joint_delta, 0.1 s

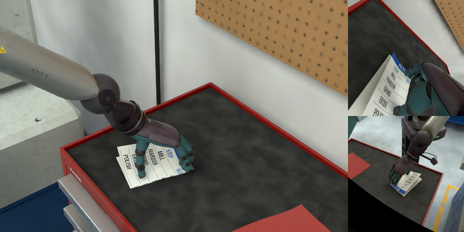R joints -25 42 -63 117 26 15 14, 425 -265 14, -15 -9 -98, 47 -88 1, 79, tips 15 0 124, 21 94 126, 4 93 126, -12 94 122, -28 95 107. Torso joints 719. Camera -317 -375 720, 79 9 -60, 12 -99 1

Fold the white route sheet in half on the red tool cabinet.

R498505501505502492503485t505507501i500496500r500500500l500500500
